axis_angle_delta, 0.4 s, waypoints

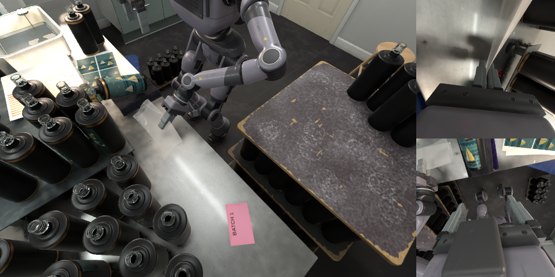R 401 47 299, 0 0 -100, 0 -100 0, 94. L 517 311 41, 74 0 -68, 68 0 74, 6. Camera 692 775 705, -35 -39 -85, -76 65 2

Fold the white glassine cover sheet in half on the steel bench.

right position: 0.0 0.0 0.0
left position: -2.2 -0.1 -1.3; rotation: -0.02 -1.00 -0.01 6.2; gripper: 0.5
